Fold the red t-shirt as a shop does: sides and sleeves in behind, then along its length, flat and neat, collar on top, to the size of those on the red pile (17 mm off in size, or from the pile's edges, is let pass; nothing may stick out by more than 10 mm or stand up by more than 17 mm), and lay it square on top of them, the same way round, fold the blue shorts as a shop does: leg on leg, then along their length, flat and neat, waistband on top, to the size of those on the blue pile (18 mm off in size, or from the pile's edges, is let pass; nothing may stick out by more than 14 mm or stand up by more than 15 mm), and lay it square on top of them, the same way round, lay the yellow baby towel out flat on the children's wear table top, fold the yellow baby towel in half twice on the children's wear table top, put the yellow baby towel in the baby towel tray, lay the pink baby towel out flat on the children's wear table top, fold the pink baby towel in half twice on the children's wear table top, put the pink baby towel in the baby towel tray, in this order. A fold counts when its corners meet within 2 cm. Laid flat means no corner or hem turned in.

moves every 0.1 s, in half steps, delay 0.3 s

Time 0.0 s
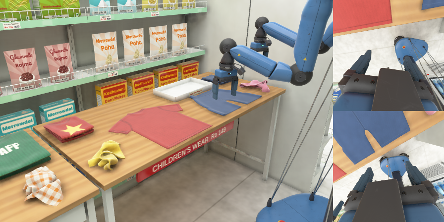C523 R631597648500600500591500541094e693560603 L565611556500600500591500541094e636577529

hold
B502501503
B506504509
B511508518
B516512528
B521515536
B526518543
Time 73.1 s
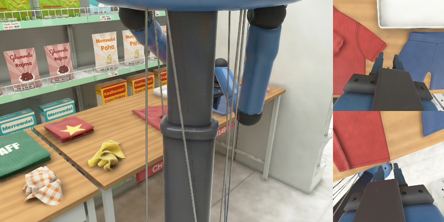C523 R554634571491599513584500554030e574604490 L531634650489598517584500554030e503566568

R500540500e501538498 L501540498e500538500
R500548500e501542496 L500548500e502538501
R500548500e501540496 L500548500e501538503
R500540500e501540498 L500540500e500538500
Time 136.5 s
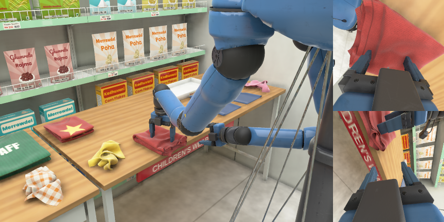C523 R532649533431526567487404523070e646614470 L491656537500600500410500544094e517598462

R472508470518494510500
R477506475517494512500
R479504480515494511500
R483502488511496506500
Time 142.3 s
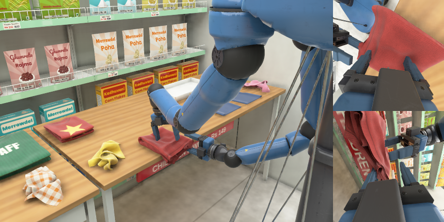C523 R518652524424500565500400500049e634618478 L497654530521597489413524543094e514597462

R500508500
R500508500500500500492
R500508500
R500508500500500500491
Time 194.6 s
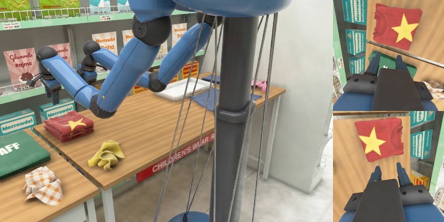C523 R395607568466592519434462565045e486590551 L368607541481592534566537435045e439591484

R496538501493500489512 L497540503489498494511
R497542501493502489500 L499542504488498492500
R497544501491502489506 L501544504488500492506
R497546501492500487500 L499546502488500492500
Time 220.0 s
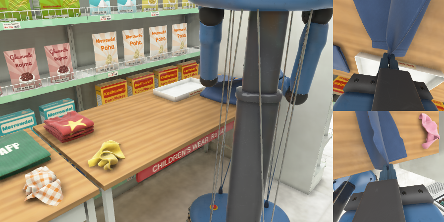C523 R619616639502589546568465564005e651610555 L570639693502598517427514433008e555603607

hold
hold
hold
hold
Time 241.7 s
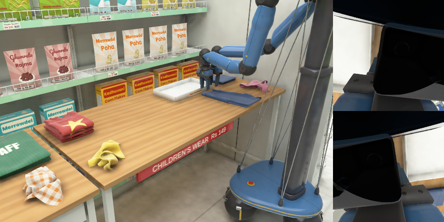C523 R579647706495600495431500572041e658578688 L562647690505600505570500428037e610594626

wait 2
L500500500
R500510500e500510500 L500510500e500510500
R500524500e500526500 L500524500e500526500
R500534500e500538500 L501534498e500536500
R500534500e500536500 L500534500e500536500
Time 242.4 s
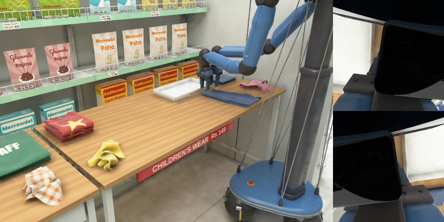C523 R579648706495600495431500572041e658578688 L562648690505600505569500428037e610595626

R500522500e500524500 L500522500e499524502
hold
L502500501
hold
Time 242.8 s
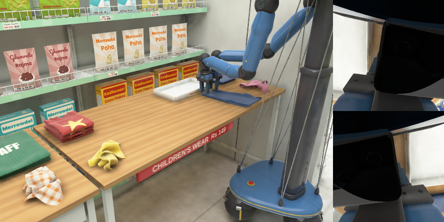C523 R579655706495600495431500572041e658586688 L562655690505600505569500428037e610602626

hold
hold
R500508500497500497500 L498506499494500498500
R503514499494500494500 L498512499491500495500
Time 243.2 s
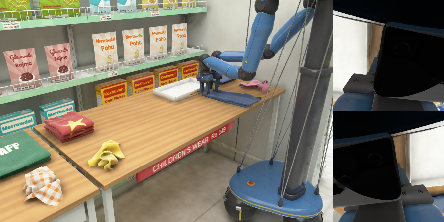C523 R579654706495600495431500572041e658586688 L562655690505600505569500428037e610602626

R502514501492500491500 L499512502491500495500
R502514501494500492500 L499510504493500496500
R500510500496500494500 L499510502493500496500
R503508499496500494500 L498508499495500496500
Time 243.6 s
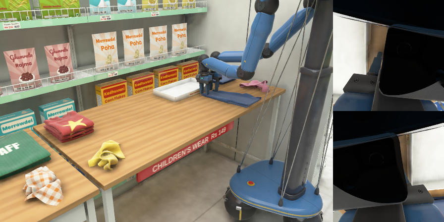C523 R579657706500600491431507572041e655583689 L562657690508600499569494428037e608601628

R503506499 L498506499497500497500
L500504500498500499496
R503506499498500499500 L502504501498500499500
R503506497497498497491 L503504499499500497493
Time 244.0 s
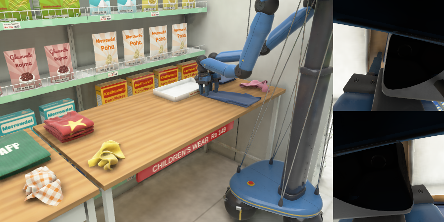C523 R579658706503599489431510572041e651579691 L562658690511599496569489428037e606600631

R504506495497498497500 L501502498499500497500
R506506496497500497487 L501504498497500497495
R506506494497500497500
R506504494497500497490 L503502499499500497496
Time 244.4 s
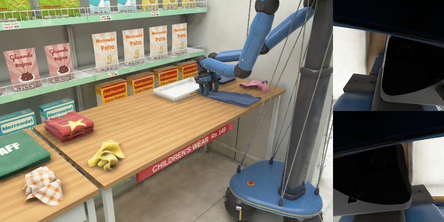C523 R579658706504599487431512571039e651578691 L562658690513599494569487429026e606600632

R506504496497500497500 L503502497499500497500
R505506497497500497497 L503504497496500499496
R506506496497500497500 L503504497496500499500
R506506496497500497500 L503504497499500497500
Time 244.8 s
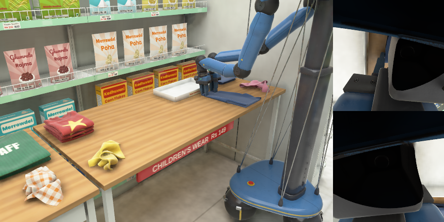C523 R580658705506599485431515571022e650578692 L562658690514599493569485429023e605600633

L501502496499500497500
hold
hold
R505506497499500497495 L503502499500500500496
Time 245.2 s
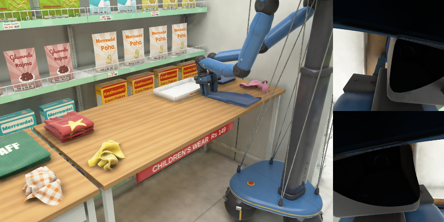C523 R580658705508598484432517571020e649577692 L563658689516598491568483429019e604599633

R506506496499500497490 L503502497498500499490
R506506494499500497490 L504504495499500497490
R508506494497500497500 L503502497499500497500
R506506494498500499497 L503504497
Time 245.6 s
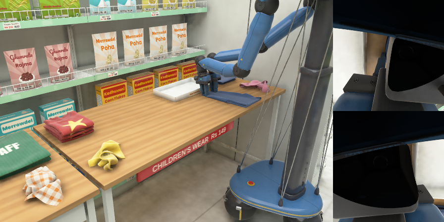C523 R581658705508598483432518571020e649576692 L563658689516598490568482429013e604599633

R506508496500500500496 L503504497
R508508496 L504504495500500500490
R508508496501500498504 L504504495
R506508496 L503504497500500500496
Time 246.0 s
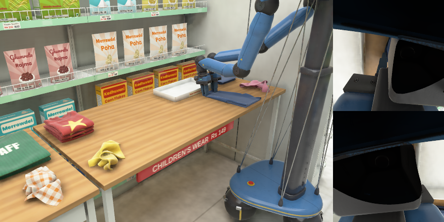C523 R581658704509598482432519571008e649577692 L564658689517598489568481429011e604599633

hold
R505508497498500499490 L501504498500500500494
hold
R504508499501500498500
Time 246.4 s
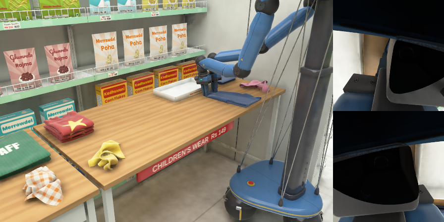C523 R582658704509598483432519571007e649577692 L564658688517598490568481429012e605600633

hold
hold
hold
hold
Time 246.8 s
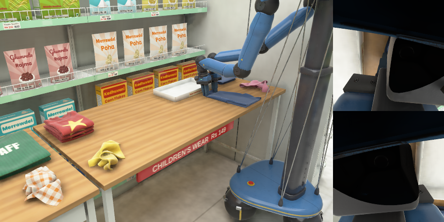C523 R582658703509598482432519571004e649577692 L564658688517598490568481429011e605600633

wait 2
R503502499504500501500 L501498498501500503500
R503494499507500504500 L501488498504500506500
R504484499508500507500 L503480499508500509500
R505474497508500509500 L503474499509500510500
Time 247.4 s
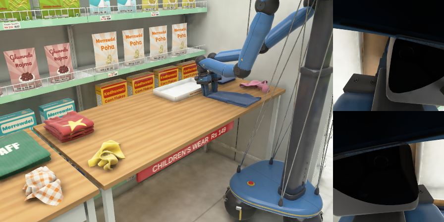C523 R582658703509598483432519571004e650578691 L564658688516598490568482429011e605600632

R505470497509500510500 L503472497509500510500
R504470499511500510500 L503470497509500510500
R503470499511500510500 L503470499509500510500
R503470499511500510500 L503470499511500510500
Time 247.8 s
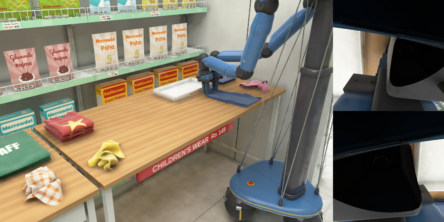C523 R583653703502599489431509572004e658585688 L565653688510599497569491428011e609601628

R503472499510500508500 L503470499509500510500
R503474499508500507500 L503472499509500510500
R500476500508500507500 L500478500508500507500
R502482501506500506500 L500484500506500506500
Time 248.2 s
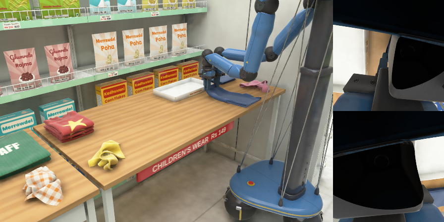C523 R583646703495600498431498572004e664590685 L565646687502600505569502428011e613602623

R502490501 L500490500
hold
R500500500 L500500500
hold
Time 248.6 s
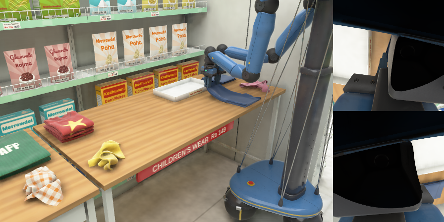C523 R583642703490600502431492572004e667591683 L565642687497600510569509428011e615603621

R500498500502500501500 L500498500
R500490500505500504500 L502490501503500503500
R501482503506500506500 L501482503506500506500
R503480505506500506500 L503478503506500506500
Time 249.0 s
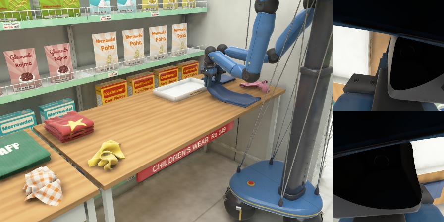C523 R583642703491600502431492572004e667591683 L565642687498600509569508428011e615603621

R503478505508500507500 L503476503508500507500
R500476506508500509500 L503474505508500507500
R502474507508500509500 L502472507508500507500
R501474509509500510500 L502472507509500510500
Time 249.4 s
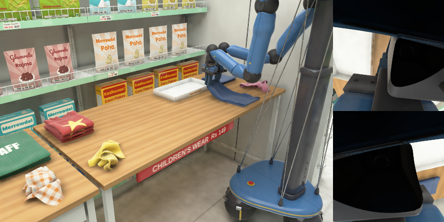C523 R584637704485598508431484571004e669593682 L566636688492598516568517429011e617603619

R501472509509500510500 L502472507509500510500
R503470509511500510500 L504470508509500510500
R503470509511500510500 L504468508511500510500
R503468509511500510500 L504466508511500510500
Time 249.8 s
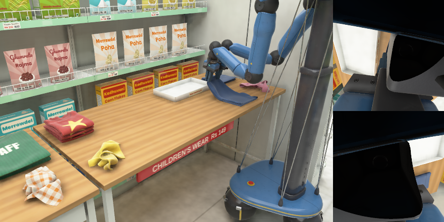C523 R584632706478597513433475570004e672595681 L566631690486597522567525430011e618603617

R505466510511500510500 L505466510511500510500
R504466512511500510500 L505464510511500510500
R504464512513500513500 L504462512513500511500
R504462512513500513500 L504462512513500513500
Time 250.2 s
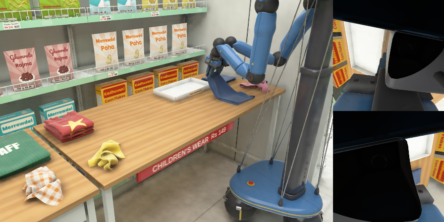C523 R585625708471593522435464567004e676596680 L567624692479593530565536433011e620603615

R506462513513500513500 L506464513513500513500
R506460515513500513500 L506462515513500511500
R506462515513500511500 L507460517513500511500
R506460519513500511500 L506458519511500512500
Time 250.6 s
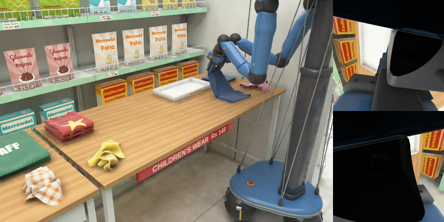C523 R586615711461587531439451563004e680598679 L569614695470587540560549438011e622603612

R508458522513500513500 L508458520511500512500
R509458522513502513500 L510458520513500511500
R510460520513500513500 L510458520513500511500
R510458520513500513500 L510458520513500513500
